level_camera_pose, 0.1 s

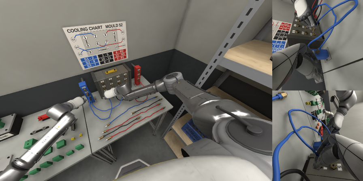R -249 629 519, -38 75 53, -87 -11 -48, 0, tips 18 40 122, 19 62 124, 7 48 70, -12 46 61. L -455 611 425, -49 75 44, -64 3 -77, 11, tips 16 -31 122, 18 -71 124, 7 -47 81, -11 -43 71. Base. Camera 713, 0 73 69, 100 0 0
R438657380462575553413489452000t500500500i500500500m500500500r500500500 L386653356451575544436503423011t500500500i500500500m500500500r500500500 B500500500

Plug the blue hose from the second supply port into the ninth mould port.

R437659380461576552413489451000t501505498i501495498 L386655356450575544438504422011r500499499
